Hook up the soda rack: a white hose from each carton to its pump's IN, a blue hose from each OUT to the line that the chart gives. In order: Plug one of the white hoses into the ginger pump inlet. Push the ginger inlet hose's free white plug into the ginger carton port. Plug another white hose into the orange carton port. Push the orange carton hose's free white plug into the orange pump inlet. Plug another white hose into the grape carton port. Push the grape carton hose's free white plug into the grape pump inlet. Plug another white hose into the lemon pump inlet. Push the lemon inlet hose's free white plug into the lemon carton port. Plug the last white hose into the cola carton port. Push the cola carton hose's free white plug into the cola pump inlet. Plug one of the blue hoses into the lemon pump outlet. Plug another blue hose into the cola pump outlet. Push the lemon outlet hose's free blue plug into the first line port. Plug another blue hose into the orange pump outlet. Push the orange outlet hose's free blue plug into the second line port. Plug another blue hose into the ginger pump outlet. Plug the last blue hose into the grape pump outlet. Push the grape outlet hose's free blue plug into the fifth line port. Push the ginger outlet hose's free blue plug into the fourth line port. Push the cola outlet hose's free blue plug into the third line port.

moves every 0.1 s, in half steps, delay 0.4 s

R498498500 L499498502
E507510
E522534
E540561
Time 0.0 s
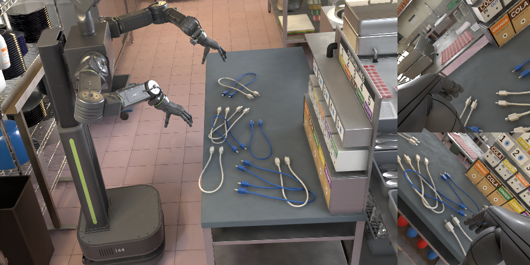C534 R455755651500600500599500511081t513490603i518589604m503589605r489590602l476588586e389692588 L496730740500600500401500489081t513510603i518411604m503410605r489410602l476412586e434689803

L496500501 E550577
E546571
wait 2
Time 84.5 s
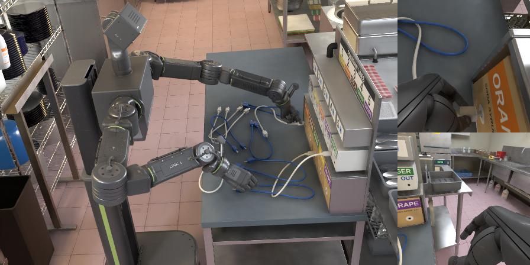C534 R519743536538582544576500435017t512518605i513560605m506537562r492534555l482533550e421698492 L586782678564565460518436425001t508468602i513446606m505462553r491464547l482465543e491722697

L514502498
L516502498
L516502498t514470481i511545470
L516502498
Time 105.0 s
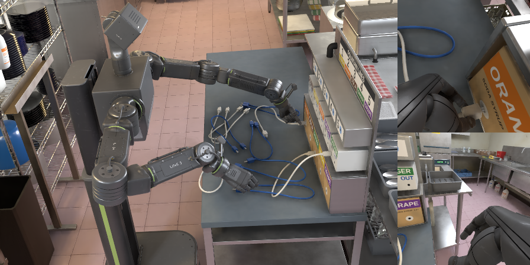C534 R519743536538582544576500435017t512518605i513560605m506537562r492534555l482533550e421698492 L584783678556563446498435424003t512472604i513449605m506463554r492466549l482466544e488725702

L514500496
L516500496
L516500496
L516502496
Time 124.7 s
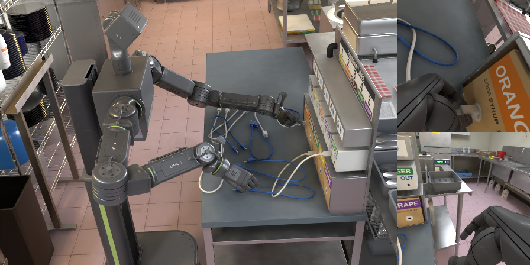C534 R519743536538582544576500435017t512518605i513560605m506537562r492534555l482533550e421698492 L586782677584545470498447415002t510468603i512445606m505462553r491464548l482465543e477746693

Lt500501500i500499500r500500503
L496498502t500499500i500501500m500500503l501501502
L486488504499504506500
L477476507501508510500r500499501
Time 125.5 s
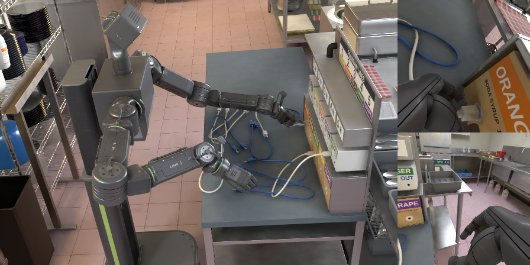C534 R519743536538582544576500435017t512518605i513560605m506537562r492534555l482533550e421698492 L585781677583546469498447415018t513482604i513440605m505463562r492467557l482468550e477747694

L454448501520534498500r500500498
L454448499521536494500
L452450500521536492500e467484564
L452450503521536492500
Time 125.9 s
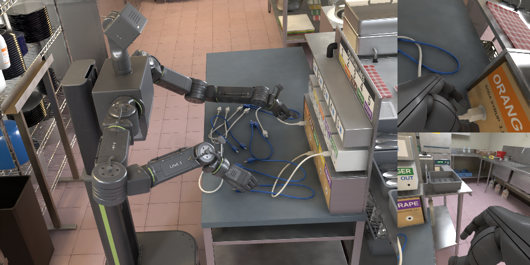C534 R519743536538582544576500435017t512518605i513560605m506537562r492534555l482533550e421698492 L579774679577552462491451413017t513482604i513440605m505463562r492466557l483468550e474746701

L451452508521536494500
L451456512521538494500
L454464517522538496500
L456472523520538498500
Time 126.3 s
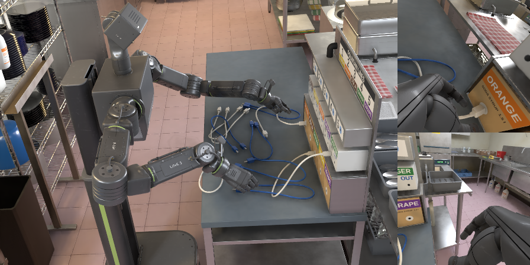C534 R519743536538582544576500435017t512518605i513560605m506537562r492534555l482533550e421698492 L572766678570555455473462412017t513482604i513440605m505463562r492466556l483468550e469745710

L459476529520538498500
L459480533520538500500
L460484537522536499500
L458486537522536499500
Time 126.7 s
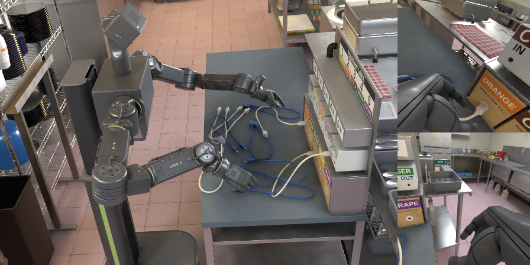C534 R519743536538582544576500435017t512518605i513560605m506537562r492534555l482533550e421698492 L564760680562559448455473415017t513482604i513440605m505463562r492466556l483468550e463741721

L458488537522536501500
L458488537520538502500
L458486537520538502500
L458486537520536500500
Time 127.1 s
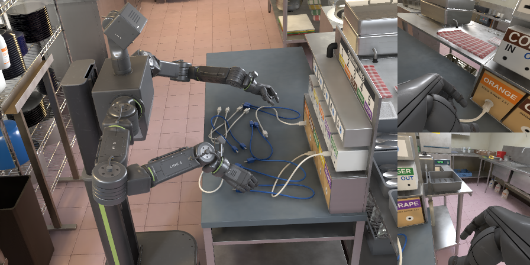C534 R519743536538582544576500435017t512518605i513560605m506537562r492534555l482533550e421698492 L557757685552565444438483423017t513482604i513440605m505463562r492466556l483468550e457735730

L458484535522536499500
L457482533522536499500
L459484531520534502500
L463486528518530502500
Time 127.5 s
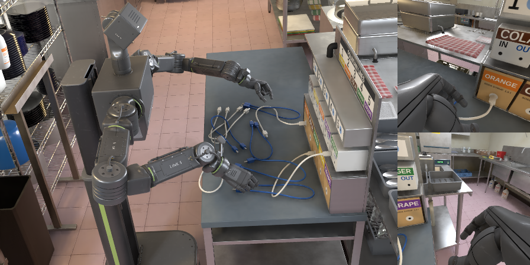C534 R519743536538582544576500435017t512518605i513560605m506537562r492534555l482533550e421698492 L550756691538573443422492438017t513482604i513440605m505463562r492466556l483468550e449725740

L470490522514524500500
L478492517510518501500
L485494510
hold
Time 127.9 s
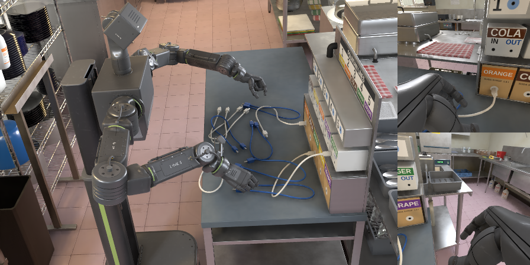C534 R519743536538582544576500435017t512518605i513560605m506537562r492534555l482533550e421698492 L544754696529579445413498451017t513482604i513440605m505463562r492466556l483468550e445719744

hold
L498498500
hold
hold
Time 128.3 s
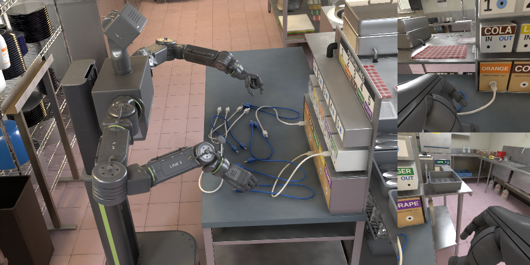C534 R519743536538582544576500435017t512518605i513560605m506537562r492534555l482533550e422698492 L540753699523582447409500459017t513482604i513440605m505463562r492466556l483468550e441713746

hold
hold
hold
L498498498
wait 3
L501510494500502500500
L503522488498506498500
L506540479496510498500
L509554475496512498500
L510564469496514498500
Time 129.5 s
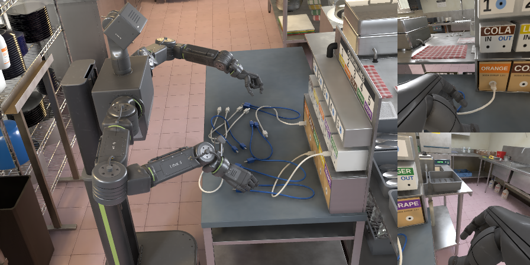C534 R519743536538582544576500435017t512518605i513560605m506537562r492534555l482533550e421698492 L540753698523582447408500460017t513482604i513440605m505463562r492466556l483468550e441713746

L512572466496516498500e524538481
L512572464494516499500
L512572464494516499500
L512570464494516499500
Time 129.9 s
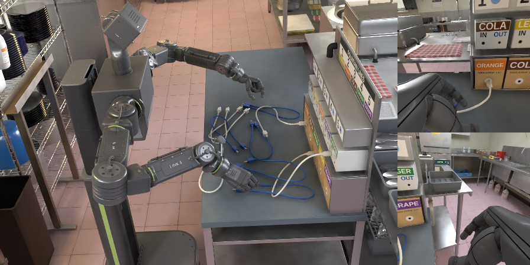C534 R519743536538582544576500435017t512518605i513560605m506537562r492534555l482533550e421698492 L541758696521581445407500464017t513482604i513440605m505463562r492466556l483468550e443717745

L514570464496514496500
L514570466496512496500
L512570466496512498500
L509566469
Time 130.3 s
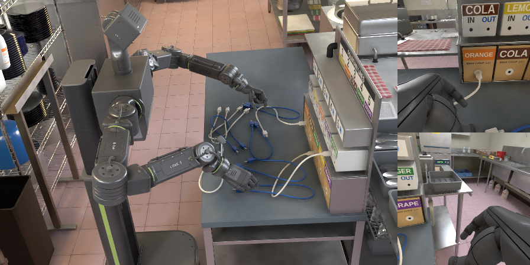C534 R519743536538582544576500435017t512518605i513560605m506537562r492534555l482533550e421698492 L544771689516579440404499473017t513482604i513440605m505463562r492466556l483468550e448724741

L507560471498506498500
L505548475
L504536481
L507522489
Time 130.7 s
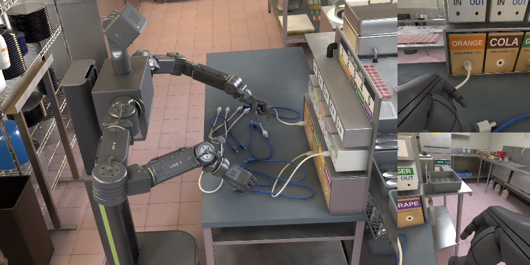C534 R519743536538582544576500435017t512518605i513560605m506537562r492534555l482533550e421698492 L546781684513577438402500480017t513482604i513440605m505463562r492466556l483468550e451729737

L509512495
L516504500
L518500502
L519500504
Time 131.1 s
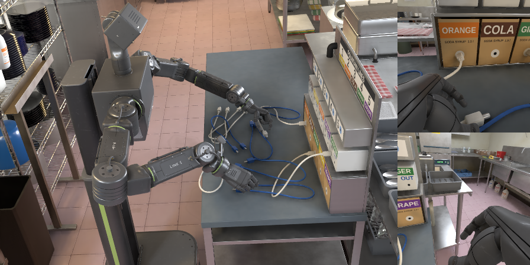C534 R519743536538582544576500435017t512518605i513560605m506537562r492534555l482533550e421698492 L547789680511576436402500482017t513482604i513440605m505463562r492466556l483468550e453734733

L517500504
L510504503
L504504502
hold
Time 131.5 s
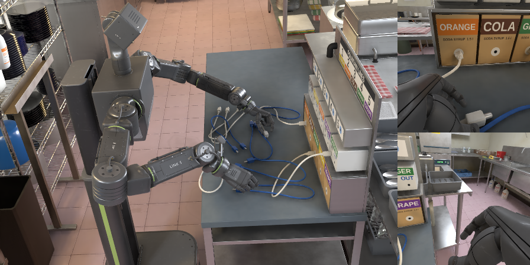C534 R519743536538582544576500435017t512518605i513560605m506537562r492534555l482533550e421698492 L549791679512576436402500482017t513482604i513440605m505463562r492466556l483468550e455736731

hold
hold
hold
L498502502500508502500
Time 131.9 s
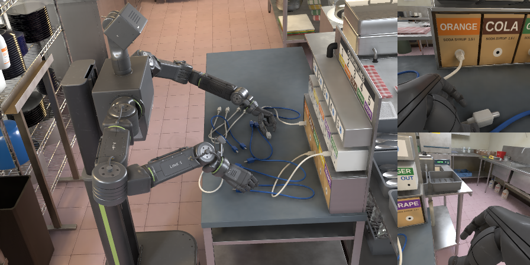C534 R519743536538582544576500435017t512518605i513560605m506537562r492534555l482533550e421698492 L552791680511576437402500482017t513482604i513440605m505463562r492466556l483468550e457736730

L498504502500514502500
L492502501500514500500
L486502498500510500500
L485500490
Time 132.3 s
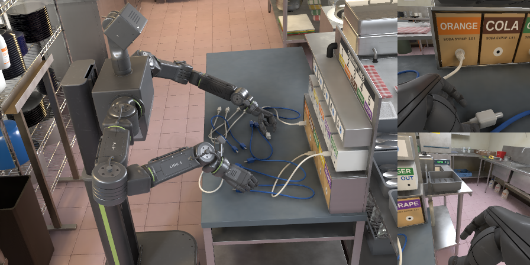C534 R519743536538582544576500435017t512518605i513560605m506537562r492534555l482533550e421698492 L552792680511576437402500482017t513482604i513440605m505463562r492466556l483468550e457736730

L490500481e504496500
L495498476
L499498478
L500498482
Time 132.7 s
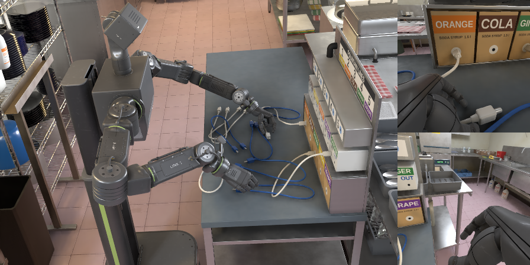C534 R519743536538582544576500435017t512518605i513560605m506537562r492534555l482533550e421698492 L551792680507577436401500489017t513482604i513440605m505463562r492466556l483468550e458735730

L500500486
hold
hold
hold
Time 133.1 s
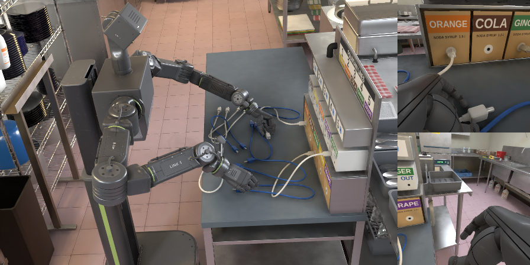C534 R519743536538582544576500435017t512518605i513560605m506537562r492534555l482533550e421698492 L550792676506577436401500490017t513481604i513440605m505463562r492466556l483468550e459735730

hold
hold
Lt500496500i500505500
hold
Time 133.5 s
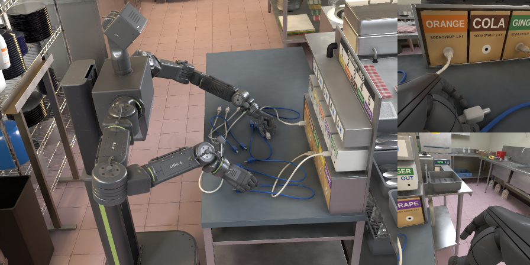C534 R519743536538582544576500435017t512518605i513560605m506537562r492534555l482533550e421698492 L550793675506577436401500490017t513481604i513440605m505463562r492466556l483468550e459735729

Lt500496500i500505500
Lt499496500i500505500
Li500505500
Lt499496500i500505500
Lt500496500i501506500
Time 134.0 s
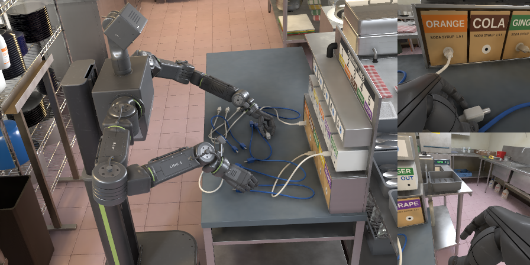C534 R519743536538582544576500435017t512518605i513560605m506537562r492534555l482533550e421698492 L550793675506577436401500490011t513478604i513445605m505463562r492466556l483468550e459735729

Lt502486495i503515494m500500499r500500499l500499499
Lt504471487i506529484m500500497r500500497l500500498
Lt506461476i508537473
Lt506461477i508535475m500500497l500500498
